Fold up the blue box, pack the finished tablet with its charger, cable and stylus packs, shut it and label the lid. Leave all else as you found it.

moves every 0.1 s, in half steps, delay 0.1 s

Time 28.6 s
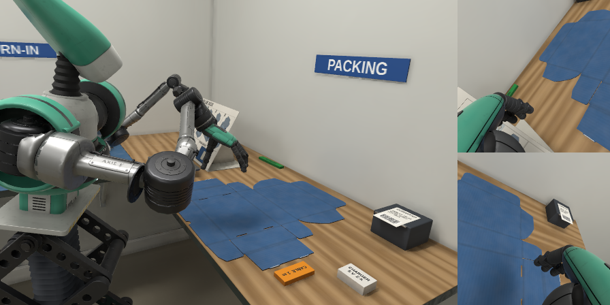C518 R502580479500600500600500506096t515488623i521606624m504606625r487607622l472604602e475559397 L477577578500600500400500494096t515512623i521394624m504394625r487393622l472396602e389583579

hold
R500494500e500484497 L500494500
R499482499e499454490 L499482499e506492497
R499466499e494426486 L497468500e506480494
R497454500e490412487 L497456500e506466494
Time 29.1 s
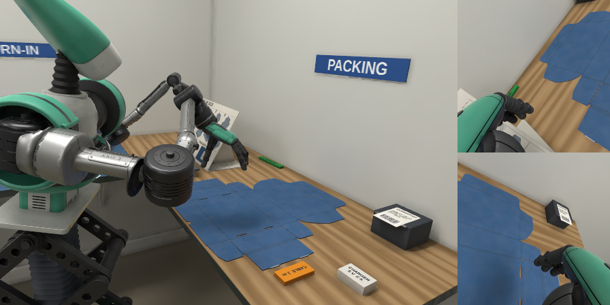C518 R502578479500600500600500506096t515488623i521606624m504606625r487607622l472604602e475555396 L477575578500600500400500494096t515512623i521394624m504394625r487393622l472396602e389582579

R497444500501500499500e487408490 L497444500501500499500e504454499
R499442499e489412492 L499442499e506452500
R500450500500500500500e489426494 L500448500e503454500
R500456500e489434497 L501456499e500456497
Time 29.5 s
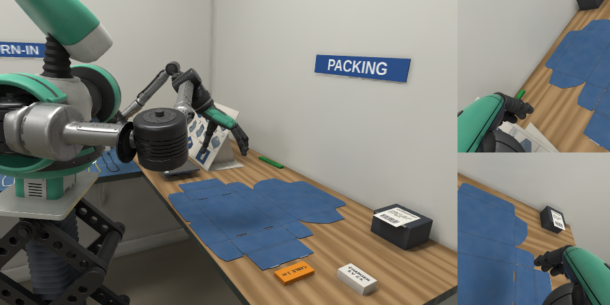C518 R501566479501600501600499506096t515488623i521606624m504606625r487607622l472604602e473537394 L477564578501600501400501494096t515512623i521394624m504394625r487393622l472396602e391573578

R500456500e489436497 L500456500e499456499
R500458500e489440497 L500460500e499458499
R500462500e489444497 L500462500e500460497
R501460499e489442497 L500460500e500460497
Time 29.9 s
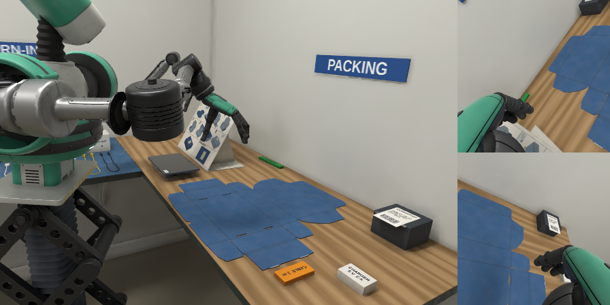C518 R501557480500600500600500506096t515488623i521606624m504606625r487607622l472604602e470523393 L477555578501600501400501494096t515512623i521394624m504394625r487393622l472396602e391564578

R501460499e490444499 L500460500e500460497
R500462500e490446499 L500462500e500460497
R500460500e490444499 L501460499e501460496
R500464500e492442497 L501464499500500500500e500462494
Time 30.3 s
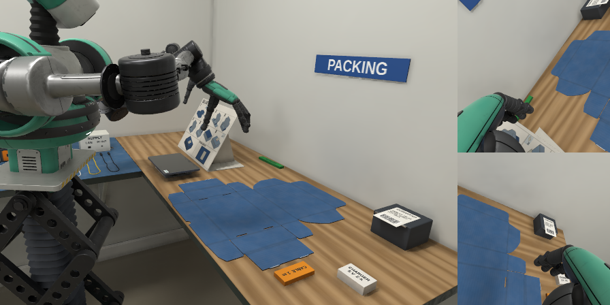C518 R502549480500600500600500506096t515488623i521606624m504606625r487607622l472604602e468512393 L477547578501600501400501494096t515512623i521394624m504394625r487393622l472396602e391555578

R501476499e493450499 L500476500e497472492
Re496472499 L500492500499500501500e499488493
hold
hold
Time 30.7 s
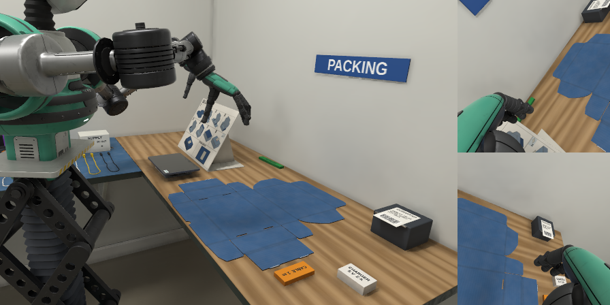C518 R502545479501600500600499506096t515488623i521606624m504606625r487607622l472604602e467502392 L477543578500600500400500494096t515512623i521394624m504394625r487393622l472396602e391549576

hold
R500496500
B500500501
B503497509
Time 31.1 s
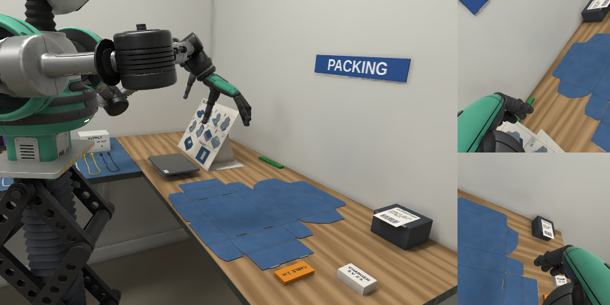C518 R502545479500600501600500506096t515488623i521606624m504606625r487607622l472604602e467502392 L477543578500600500400500494096t515512623i521394624m504394625r487393622l472396602e391550576

B509492523
B517487539
R507502496500500503500 B523482552
B527479563
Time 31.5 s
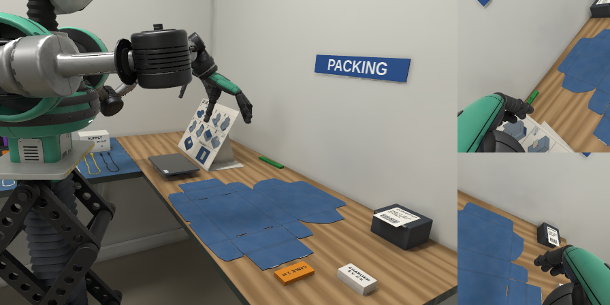C518 R504545485501600500599499514096t515488623i521606624m504606625r487607622l472604602e475502395 L471542582500600500401500486096t515512623i521394624m504394625r487393622l472396602e387550574

B530477571
B532477573
B530477571
B527479564
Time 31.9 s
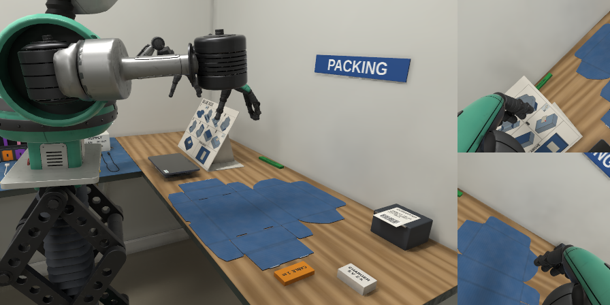C518 R511545500499600500594500534096t515488623i521606624m504606625r487607622l472604602e498502405 L459542587500600500406500467096t515512623i521394624m504394625r487393622l472396602e378550563

B523482554
B517487540
B509492523
hold
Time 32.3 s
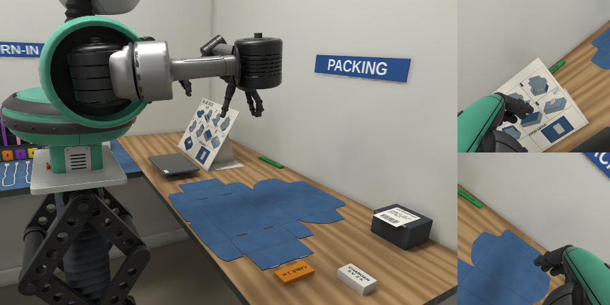C518 R514546511499600500589501547096t515488623i521606624m504606625r487607622l472604602e516502417 L450543590500600500411500454096t515512623i521394624m504394625r487393622l472396602e372550554

hold
hold
hold
hold
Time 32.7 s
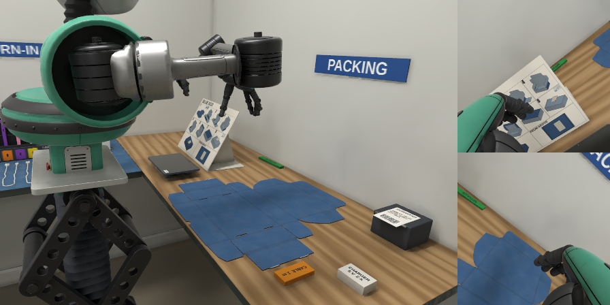C518 R512545511500600500588500547096t515488623i521606624m504606625r487607622l472604602e517502418 L449542591500600500412500453096t515512623i521394624m504394625r487393622l472396602e371550553

hold
R499500501501500501500
R490498504503498506500
R482498507506496511500
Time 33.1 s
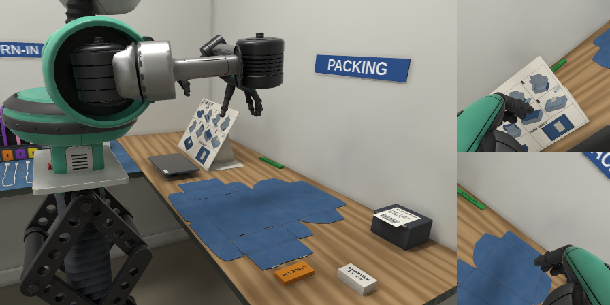C518 R513545511499600501588501547096t515488623i521606624m504606625r487607622l472604602e517502418 L449543591500600500412500453096t515512623i521394624m504394625r487393622l472396602e372550553

R476498510507494518500
R469496514511492525500
R462492519514490531500
R452484523520488537500e504518487
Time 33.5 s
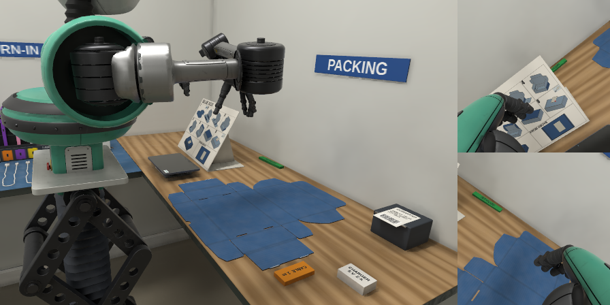C518 R506545514484598507585510552096t515488623i521606624m504606625r487607622l472604602e518505417 L449543591500600500412500453096t515512623i521394624m504394625r487393622l472396602e372550553

R445472524524488544500
R442458524528488551500
R442444527534488556500e504534479
R444432529540490562500e503540480
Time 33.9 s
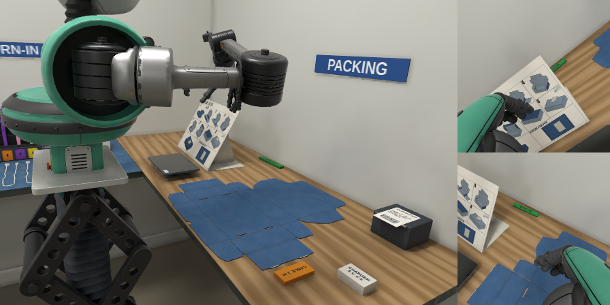C518 R494538520452586521574526562096t515488623i521606624m504606625r487607622l472604602e518510414 L449543591500600500412500453096t515512623i521394624m504394625r487393622l472396602e372550553

R448434527541490563500e500554480
R453460527536492561500
R458486528531496556500
R463500528528498554500
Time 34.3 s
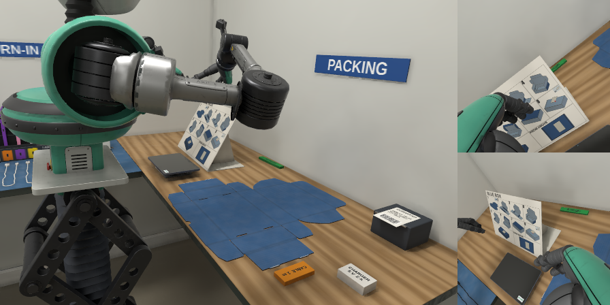C518 R482526526421550535556536575096t515488623i521606624m504606625r487607622l472604602e518520411 L449542590500600500412500453096t515512623i521394624m504394625r487393622l472396602e372550553

R473502527530502555500
R486500526530508558500
R499500521529514559500e459596493
R514502517529518562500e450598490
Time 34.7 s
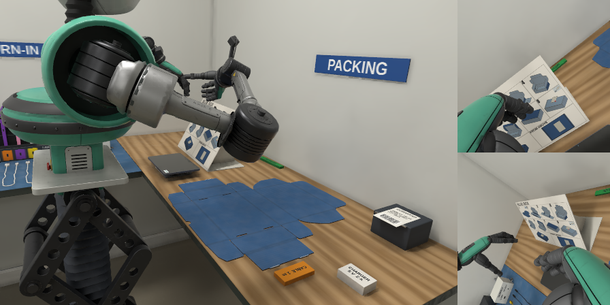C518 R477524532410508544543539581096t515488623i521606624m504606625r487607622l472604602e514537411 L449543591500600500412500453096t515512623i521394624m504394625r487393622l472396602e372550553

R530510513527524564500
R545522508526530565500
R559534503521536566500
R575552493517542568500
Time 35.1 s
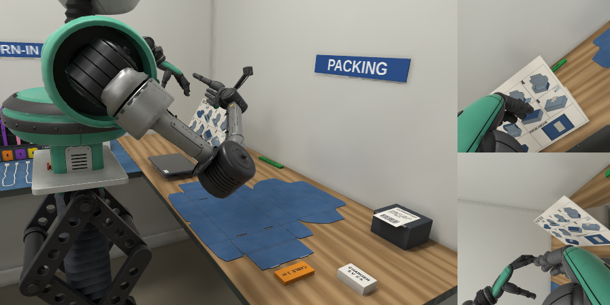C518 R485525535427461556539542582096t515488623i521606624m504606625r487607622l472604602e503556408 L449543591500600500412500453096t515512623i521394624m504394625r487393622l472396602e372550553

R585574483514548568500
R590600471509554568500
R592626456500556568500
R589624439500554579500e418542458
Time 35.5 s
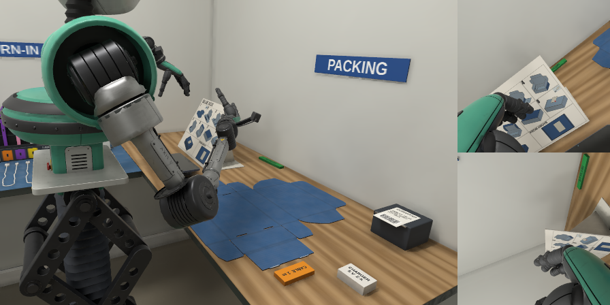C518 R505541532476432569543556571096t515488623i521606624m504606625r487607622l472604602e484572402 L449543591500600500412500453096t515512623i521394624m504394625r487393622l472396602e372550553

R582564437512540590500e457520466
R565492454526518593500e506496477
R548454472533504589500e538482484
R534458480530496589500e544478487
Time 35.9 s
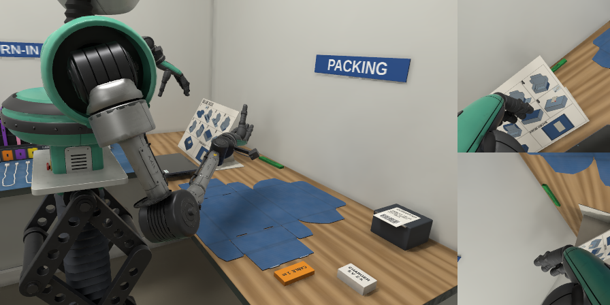C518 R523550520536429561517569570096t515488623i521606624m504606625r487607622l472604602e476577395 L449542590500600500412500453096t515512623i521394624m504394625r487393622l472396602e372550553

R518474484524494589500e542478486
R514498480517496588500e535478481
R528546460503506588500e518484470
R548608426488520589500e498494453
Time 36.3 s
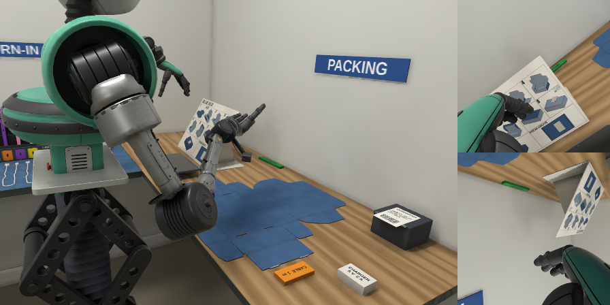C518 R529548516573456553475555580096t515488623i521606624m504606625r487607622l472604602e484572392 L449542591500600500412500453096t515512623i521394624m504394625r487393622l472396602e372550553

R550654395473530592500e483500441
R532670377466532591500e476500439
R502658373466530585500e474496441
R477642373465526581500e474494444
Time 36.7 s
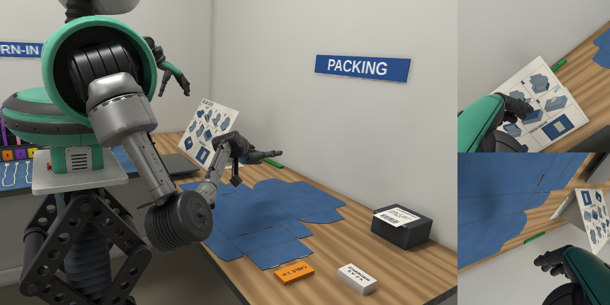C518 R538582493590520538457547577096t515488623i521606624m504606625r487607622l472604602e482571380 L449542591500600500412500453096t515512623i521394624m504394625r487393622l472396602e372550553

R457620376466522577500e476492448
R444594383472520574500e474492455
R444566400483526574500e470496462
R456534422497534568500e465502476
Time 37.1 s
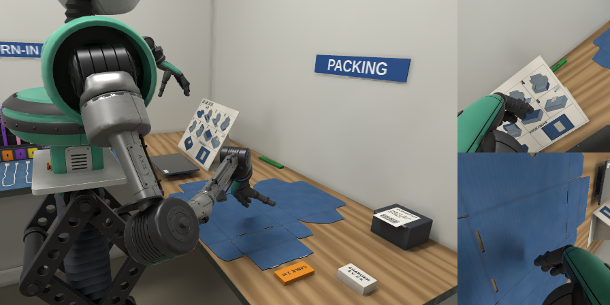C518 R527607467569571515446537575096t515488623i521606624m504606625r487607622l472604602e477570369 L449542591500600500412500453096t515512623i521394624m504394625r487393622l472396602e372550553

R469512441504538561500e462508485
R474502452509538554500e463508489
R479498456509536548500e465508487
R480494460509532542500e466506489
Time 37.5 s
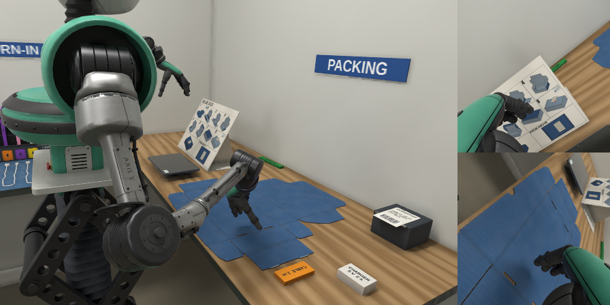C518 R519611454536593505457511589096t515488623i521606624m504606625r487607622l472604602e469570364 L449543591500600500412500453096t515512623i521394624m504394625r487393622l472396602e372550553

R481492465507526538500e470504490
R484490468504522533500e475500492
R486492472504520527500e477500492
R489492475504518524500e480500492
